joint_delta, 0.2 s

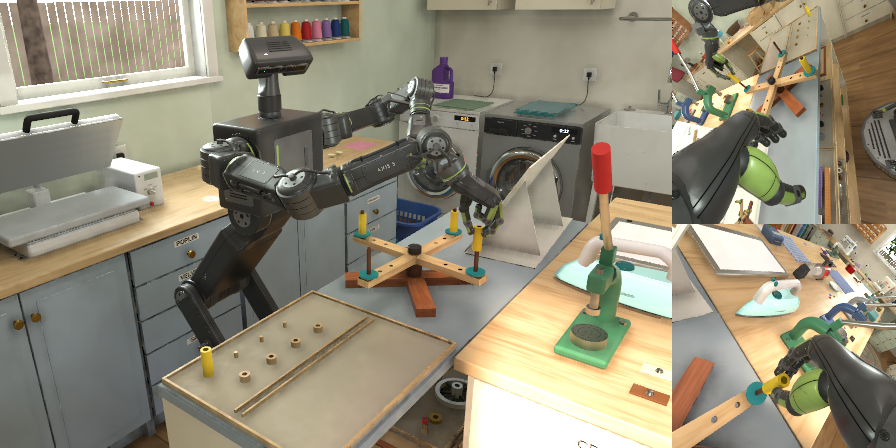R joints 87 15 -59 57 66 -76 12, 666 -73 187, -3 5 -100, 90 43 0, 13, tips 14 33 124, 23 61 125, 7 61 125, -10 43 56, -22 42 51. L joints 102 91 -76 125 121 -78 -24, 317 290 205, -1 0 -100, -46 89 0, 72, tips 15 -3 124, 21 -90 125, 4 -90 126, -12 -91 121, -28 -93 108. Torso joints 402. Base. Camera 1088 -1209 663, -54 76 -36, 82 57 -2

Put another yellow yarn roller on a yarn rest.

R494502499506497503503487t500507498i499496499m500498499r499500501l501500500 L500500500500500500500499t500500501i500500501m500500500r500500500l500500500 B500500500
